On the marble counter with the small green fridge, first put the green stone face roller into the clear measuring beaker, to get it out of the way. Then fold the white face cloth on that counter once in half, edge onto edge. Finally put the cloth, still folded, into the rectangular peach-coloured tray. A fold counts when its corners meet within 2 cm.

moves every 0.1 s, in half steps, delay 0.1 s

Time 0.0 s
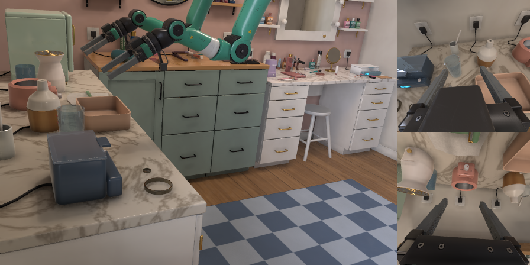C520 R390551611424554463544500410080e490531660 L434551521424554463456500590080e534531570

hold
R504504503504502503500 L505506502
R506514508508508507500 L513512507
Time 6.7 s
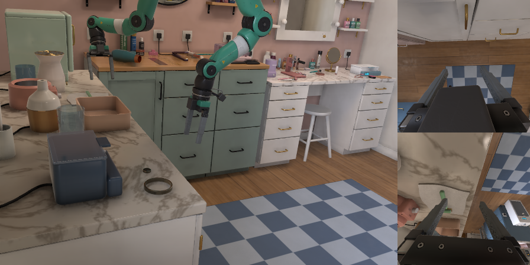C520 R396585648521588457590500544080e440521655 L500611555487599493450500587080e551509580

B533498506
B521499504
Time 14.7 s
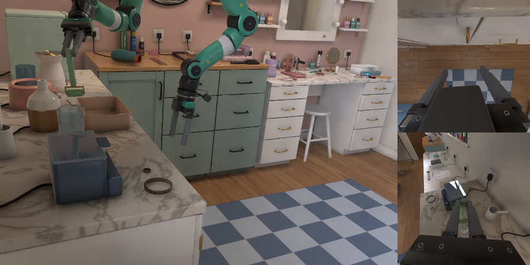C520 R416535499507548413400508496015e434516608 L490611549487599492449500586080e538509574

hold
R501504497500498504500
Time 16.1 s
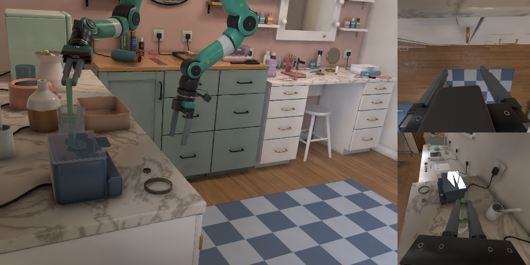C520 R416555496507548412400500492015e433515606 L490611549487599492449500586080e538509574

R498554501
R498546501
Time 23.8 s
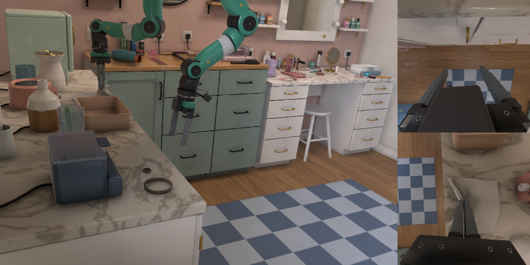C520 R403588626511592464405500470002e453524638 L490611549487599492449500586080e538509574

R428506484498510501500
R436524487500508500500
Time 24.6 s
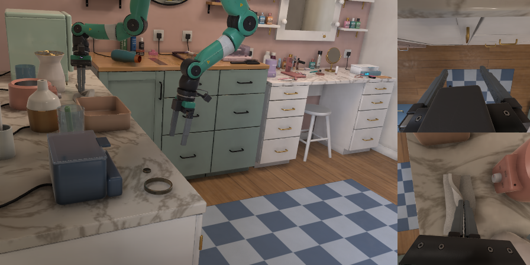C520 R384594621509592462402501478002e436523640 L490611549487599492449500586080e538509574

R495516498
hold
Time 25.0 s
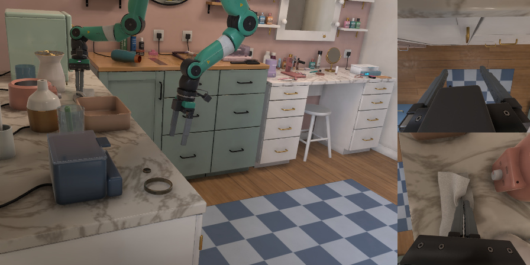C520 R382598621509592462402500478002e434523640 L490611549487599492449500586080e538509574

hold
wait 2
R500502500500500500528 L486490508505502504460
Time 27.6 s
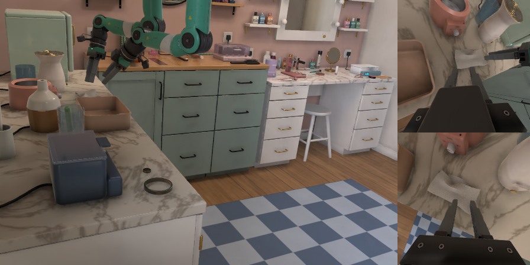C520 R388586636484593468435515575030e454524637 L410576605437573526482453586030e500524552

R500508525495540487500 L449568514484486488500
R499508523496536488500 L467554506486486487500
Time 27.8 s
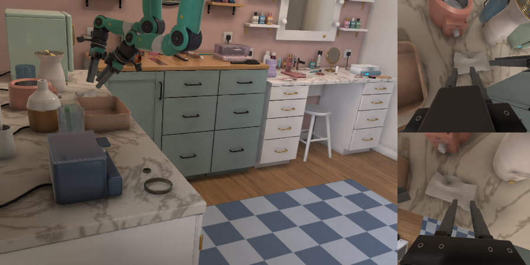C520 R388587638484594469446518582030e454524637 L404582608438576520477458588030e492524558

R500508521496532488500 L481536503488486491500
R500508516497524490500 L490518503
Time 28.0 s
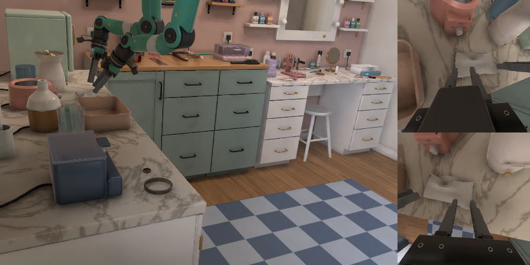C520 R388588641484594469459522588030e453524637 L401587608440579513471463588030e484522564

R499506512499518494500
R501502506500512496500 L499502498
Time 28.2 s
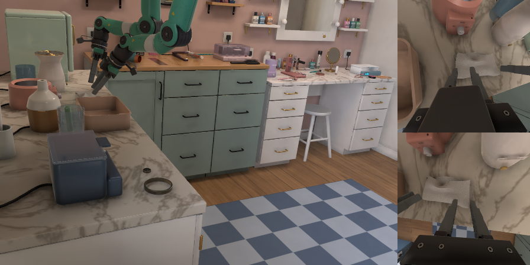C520 R388589642485594469464523590030e452524637 L400588608441580511469464588030e483522565

hold
R500500500
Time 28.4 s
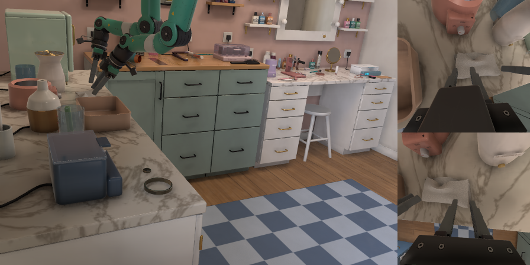C520 R388589642485594470468524592030e452524637 L400588608441580511469465588030e483522566

hold
hold
R500512500 L502514499496502493500
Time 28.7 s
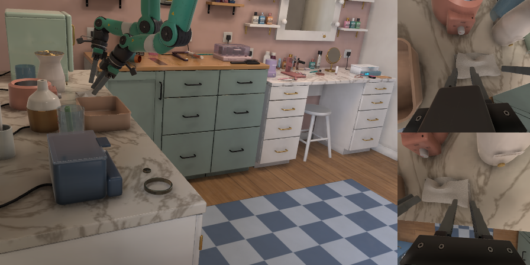C520 R388589642485594470468524592030e452524637 L400588608441580511469465588030e483522566

R501522502 L504528498495502487500
R501532502500498500500 L504538498493504483500
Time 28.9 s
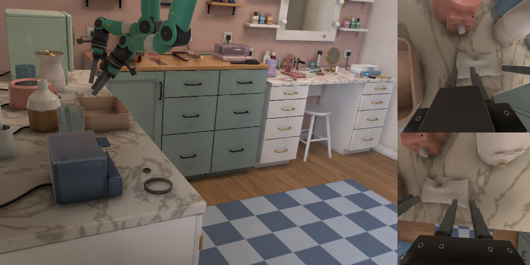C520 R388590642485594470468524592030e452524637 L400589608443581511468466589030e482521566

R499536503 L503538496493504483500
R499536503 L502534499495504482500
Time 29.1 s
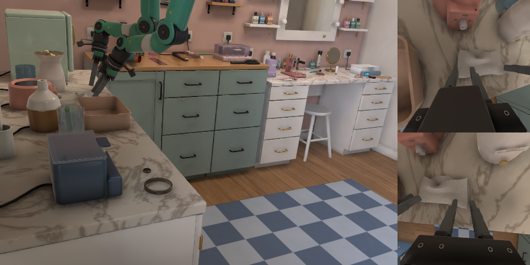C520 R388593642485594470467524591030e451524637 L400593608447584510468469590030e480521567

R499534503 L502528499498504483500
R501528502 L502524499499504485500
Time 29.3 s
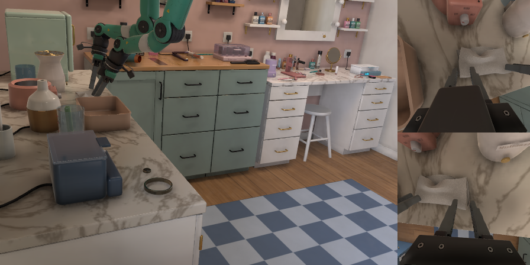C520 R388597643485594470467524591030e450524638 L401597608453588509467473590030e476519570

R500522500 L502520499498502488500
R500514500 L500516500499502489500
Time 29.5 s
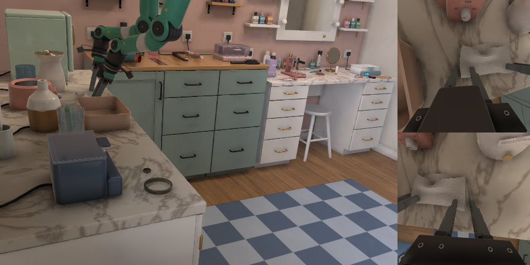C520 R388599643485594470467524591030e450524638 L401598608456589509467474591030e474519570

R500510500 L500512500500502491500
L500508500
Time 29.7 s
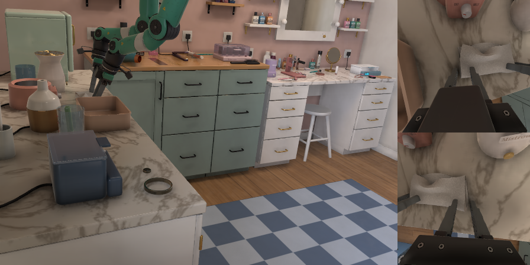C520 R388600643485594470467524591030e450524638 L401599608458590509467476591030e472518571

hold
R502506499
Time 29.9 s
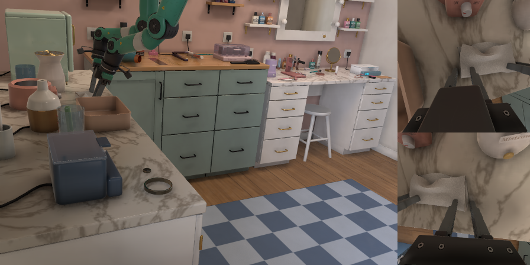C520 R388600643485594470467523591030e450524638 L401600608460591509467476591030e471517572

L500506500500500500500
hold
hold
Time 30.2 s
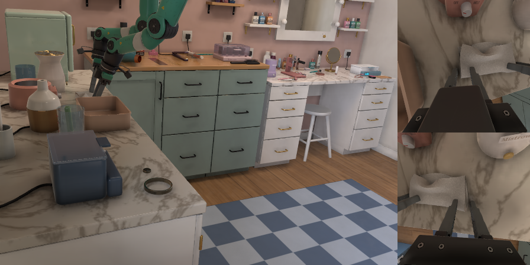C520 R388600643485594470467523591030e450524638 L401600608460591509467476591030e471517572

R502506499498500501490 L500506500500500500470
R502506499498500501490
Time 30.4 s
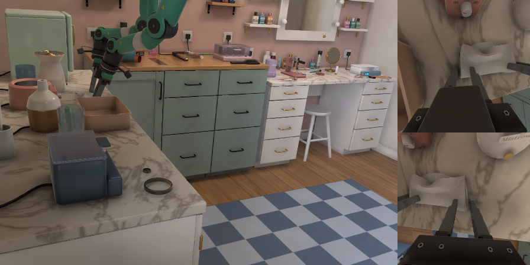C520 R388600643485594470467523591030e450524638 L401600608460591509467477591030e471517572

R502506499500500500490
R503504496499500498490
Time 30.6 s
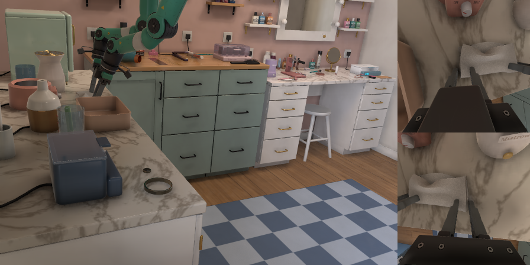C520 R388600643484594470467523591021e450524638 L401600607461592508466478592024e471517572

R502504495499500498490 L500502500503500501500
R502504495497500499491
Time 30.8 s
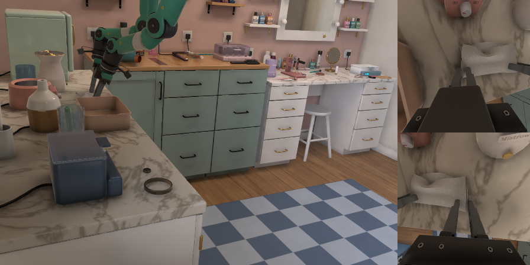C520 R388600643484594471467523592019e450524638 L400600608460591509467477591010e470517572

R501502497498500501493
R501502497500500500493
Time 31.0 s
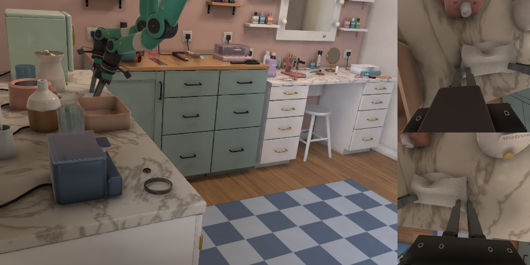C520 R388600643484594470467523591014e450524638 L400600608460591509467476591010e471517572

R502502499500500500494
R502504499500500500494
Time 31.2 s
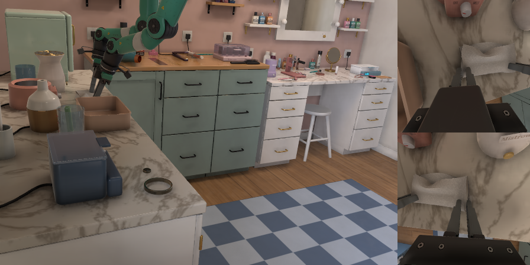C520 R388600643484594470467524591011e450524638 L400600608460591510467476591010e471517572

R502504499500500500494
hold
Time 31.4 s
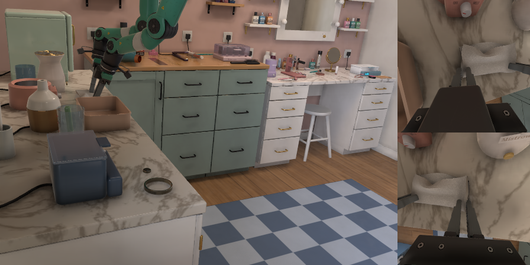C520 R388600643484594470467524591011e450524638 L400600608460591510467476591010e471517572

hold
R502498499501500497500 L501496497500500504500
R501488497500500496500 L499486498500498509500
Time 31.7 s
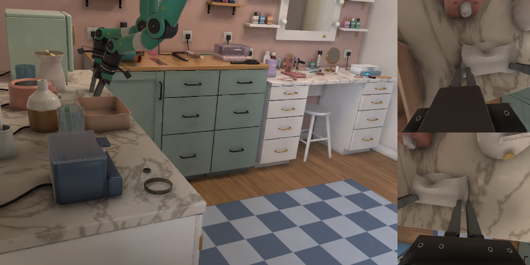C520 R388600643484594470466524591010e450524638 L400600608460591510467476591010e471517572

R501474493499498494500 L499472498504496516500
R501460488498498492500 L500462496505494522500
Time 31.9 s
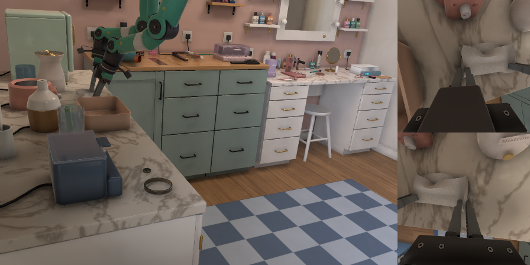C520 R388599643485594470467524591008e450524638 L400598608458590510467474591007e472518571

R504442478497498490500 L504444486508490528500
R506426469499496489500 L507426478511488533500
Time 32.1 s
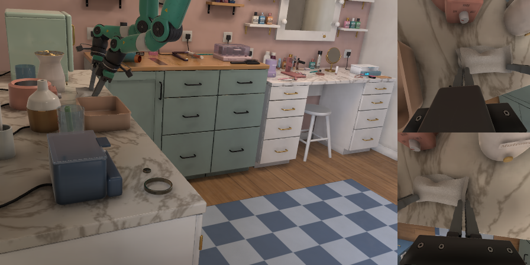C520 R388596642487594469467526591005e449524638 L400595608453587511467471590004e476519569

R515418451499496489500 L513414461514486534500
R522416436499494489490 L521412446514486534500
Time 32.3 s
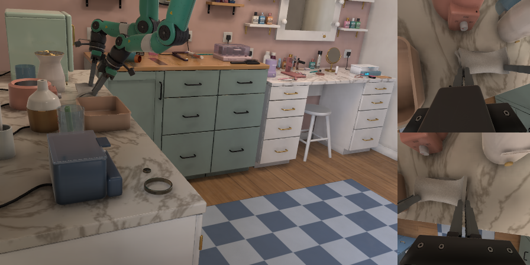C520 R388590639490594468467527590005e450524638 L400589607444582512467466588004e482522565

R531422422497494490500 L530420429511488528500
R537432412497494490500 L537430417506488524500
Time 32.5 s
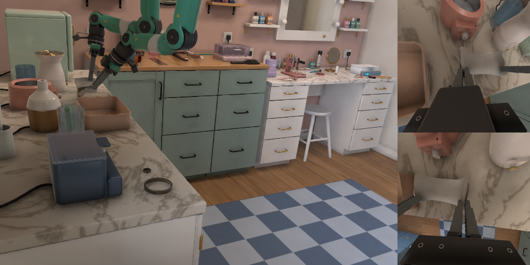C520 R391580633494595469466528590005e452524638 L403580601434574512468457584004e494524557

R541450403497494490500 L542446405502490517500
R544464397497492490500 L545462398499490510500
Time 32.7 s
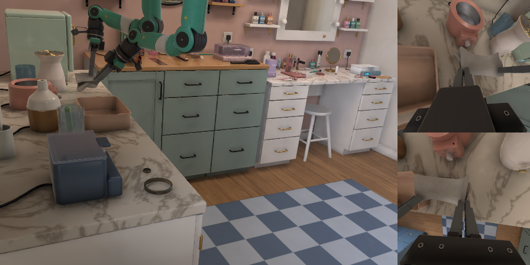C520 R393576627496595468466529589004e453524638 L405575596431571512468455583004e498524554

R545480394497492490500 L548478395495492503500
R546490391497492490500 L550490394492494498500
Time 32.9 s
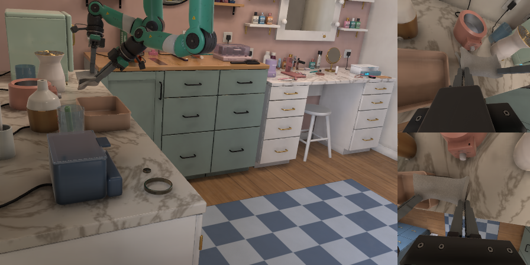C520 R397572618500595468465530589004e455524640 L409571587428568510467453582004e505524549

R546498391496494493500 L550498394490496494500
R546500391496494493500 L548502395490496494500
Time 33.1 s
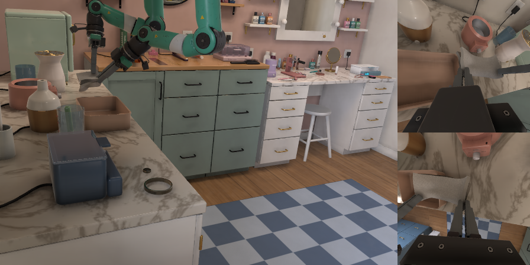C520 R401571609503595468463531588004e455524641 L414570578428569507466455583004e513522546

R545504398496494493500 L546504400490496494500
R542506405496494493500 L543506407491496496500
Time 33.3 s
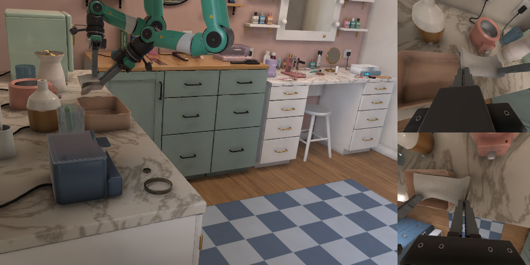C520 R405572600505595468462532587004e455524643 L418570569429571505464458584004e519521546

R536506415496494493500 L540508417491496496500
R532506424496496493500 L534508425494496497500
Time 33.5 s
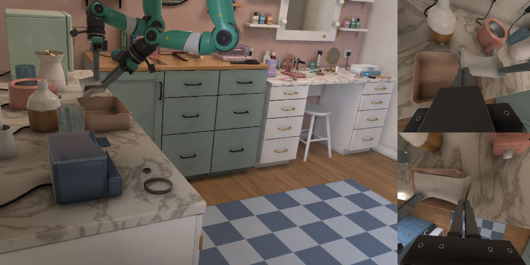C520 R409572591508594468461533586004e453524643 L422571560431572502463461584004e525519549

R528506433497496495500 L529508436494496497500
R524504444497496495500 L524506444495496498500
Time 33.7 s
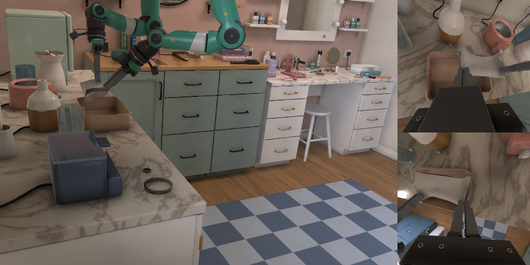C520 R412573583511594467461535585004e449524641 L426572552431573500461464585004e529517557

R520504453 L521504455
R514502463 L517504464496498497500
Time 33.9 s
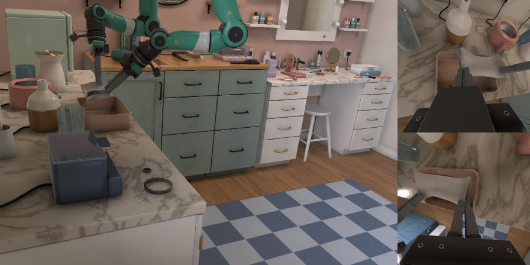C520 R414573579512594467460535585004e448524641 L428572549432573499460465585004e530517559

R510502476499498498500 L510502476
L505502488497498499500
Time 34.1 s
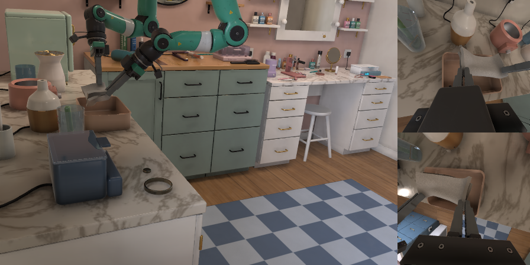C520 R415574575513593467460536584004e447524640 L430572545432573498460466585004e530516563

hold
hold
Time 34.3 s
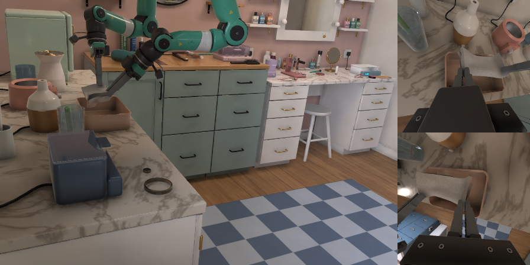C520 R416574574514593466460536584004e446524639 L430572544432574497459466585004e529516564

hold
hold
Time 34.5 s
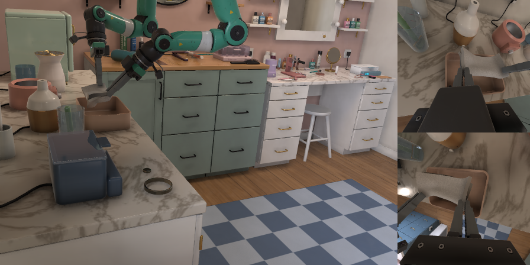C520 R416574574514593466460536584004e446524639 L430572544432573496459467585004e530516564

hold
R498516501503498496500 L500516500499502494500
R497534499506496494500 L497534499499502489500
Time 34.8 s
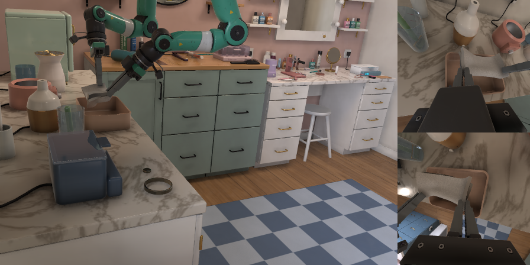C520 R416574574514593466460536584004e446524639 L430573544432573496459467585004e530516564

R496554497512494489500 L496556497497504481500
R496566497514492488500 L496570497495504478500
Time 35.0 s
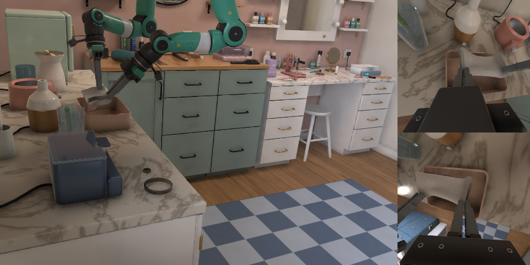C520 R416577574516594469459535584004e445524638 L430576544435576497459469586004e528517563

R497572499512494489500 L500576500498504479500
R501572502510496493500 L504574503499504480500
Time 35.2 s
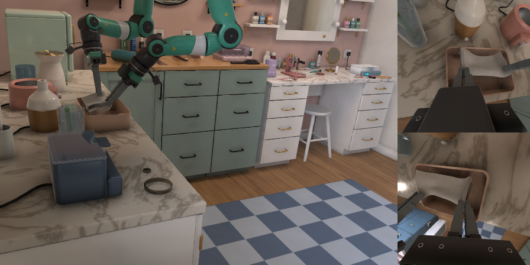C520 R415584573521594474459533585004e443524635 L430583543440580496458473587004e525519561

R507564505 L509566504500504484500
R513554507 L514556506501504488500
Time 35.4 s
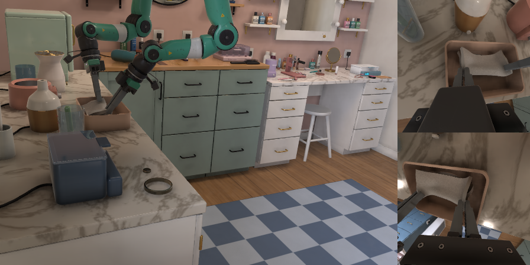C520 R416590574524594477459532585004e441524633 L430589544445583497458475587004e522520560

R522538511 L520540507503502489500
R528526514 L524526510503502489500
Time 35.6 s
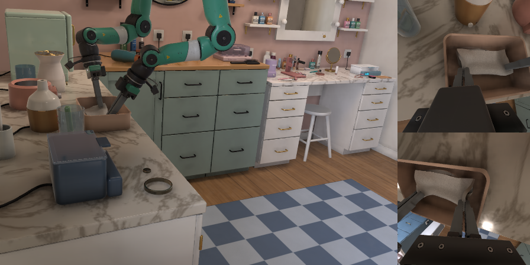C520 R417595574524594477459531586004e440523632 L431594544448585498458476587004e520521559

R528514514 L521514509503502489500
R525508512 L520508507502502492500
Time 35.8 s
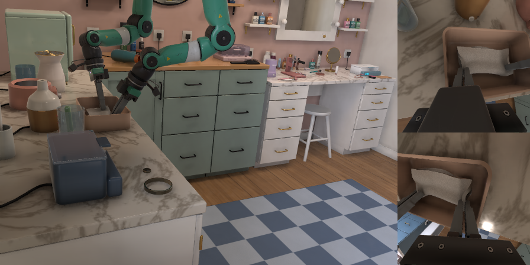C520 R419596576523594477459531585004e442524634 L433596545450587499458476587004e519521559

R516504509
L508504502
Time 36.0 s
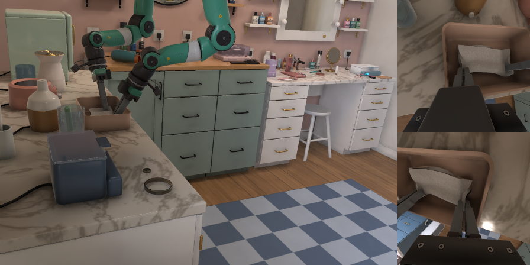C520 R421597576523594476459532585004e443524636 L434596546452588500458476587004e520521559

L504504503501500497500
hold
